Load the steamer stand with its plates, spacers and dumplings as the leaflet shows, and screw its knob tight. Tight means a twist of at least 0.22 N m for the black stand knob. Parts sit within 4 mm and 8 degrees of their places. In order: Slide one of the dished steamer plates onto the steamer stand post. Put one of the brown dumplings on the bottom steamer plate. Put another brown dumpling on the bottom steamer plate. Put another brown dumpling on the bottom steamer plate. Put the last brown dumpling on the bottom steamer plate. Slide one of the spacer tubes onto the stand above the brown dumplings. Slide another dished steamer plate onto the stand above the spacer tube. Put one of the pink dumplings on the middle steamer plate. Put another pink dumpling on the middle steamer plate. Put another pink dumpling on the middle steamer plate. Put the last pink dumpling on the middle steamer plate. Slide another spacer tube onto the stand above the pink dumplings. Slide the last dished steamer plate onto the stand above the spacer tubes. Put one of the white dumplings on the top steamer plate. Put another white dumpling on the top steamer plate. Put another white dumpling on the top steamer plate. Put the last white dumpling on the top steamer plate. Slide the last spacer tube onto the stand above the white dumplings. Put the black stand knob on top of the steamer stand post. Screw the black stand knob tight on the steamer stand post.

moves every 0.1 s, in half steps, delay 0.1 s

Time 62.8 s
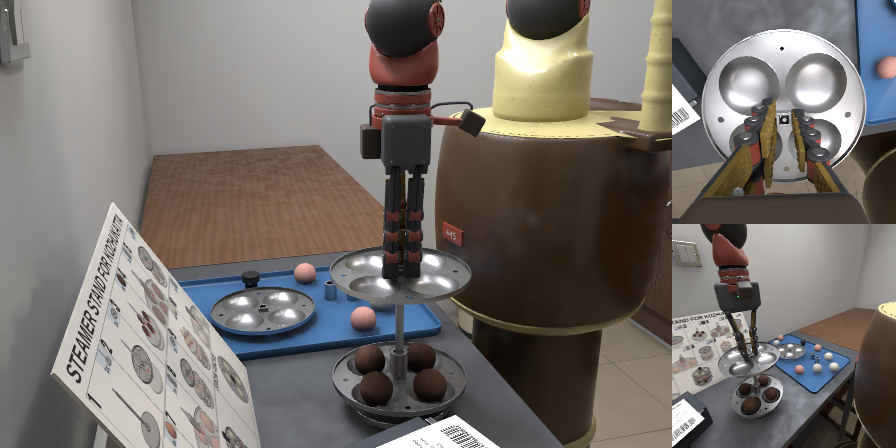C518 R519572437499600501494498600016e554417486

R502534501
R500554500
R500564500
R500566500
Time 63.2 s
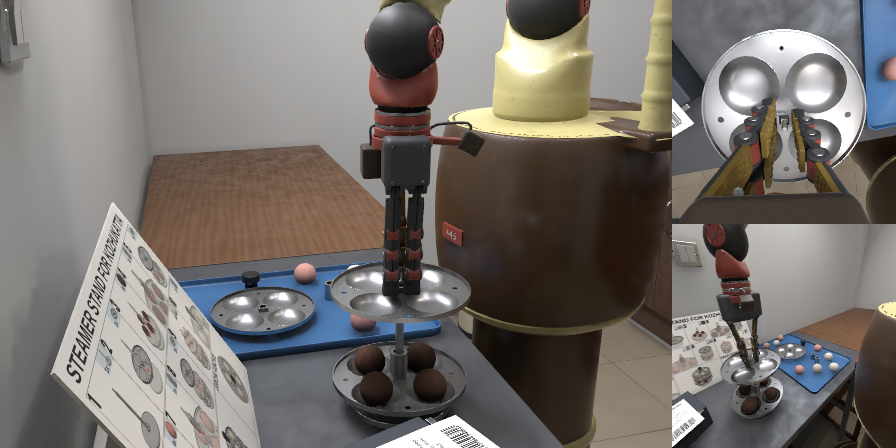C518 R519580437499600502494498600016e551421481

R501560498
R502544501497500501500
R502528501
R502510501
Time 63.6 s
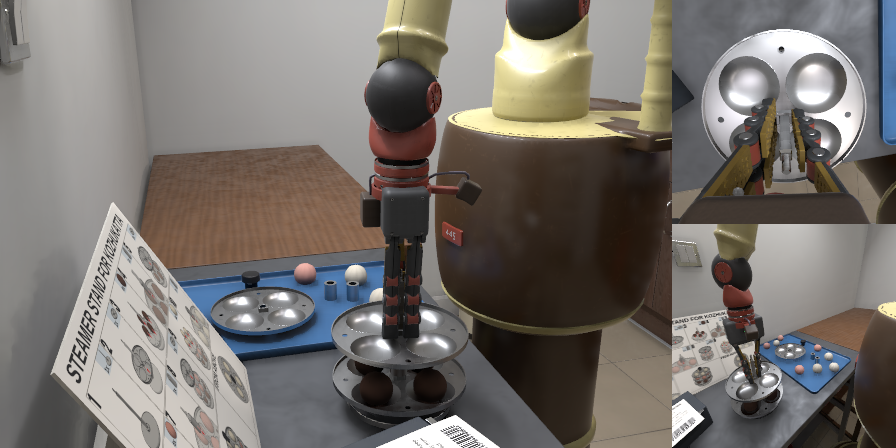C518 R519594437499600502494498600016e547430475

R502500501
hold
hold
R500496500
R499498502500500500514
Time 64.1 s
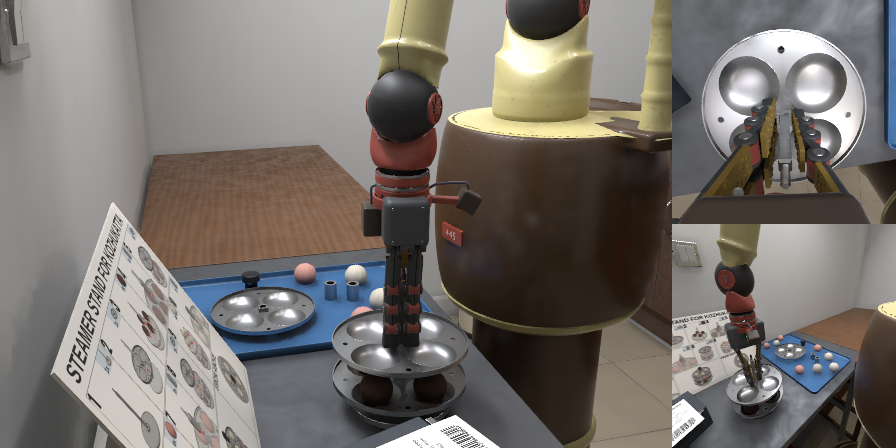C518 R519596437499600501494499600016e546432474

R499498502500500500511
hold
R502496501
hold
